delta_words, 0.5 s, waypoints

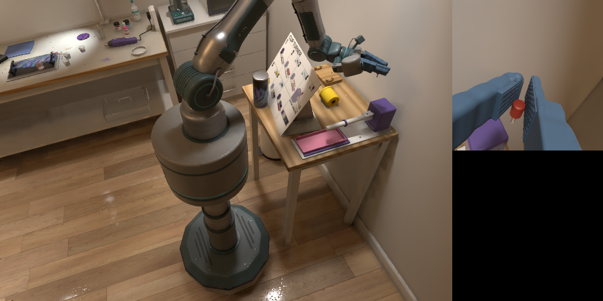R 515 684 937, 90 24 -35, -36 -1 -93, 8. Base. Camera 1843, -7 75 66, 100 10 0

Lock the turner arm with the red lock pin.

R left 14 down 1 away 38 tipaway 0 close 8 B500461500
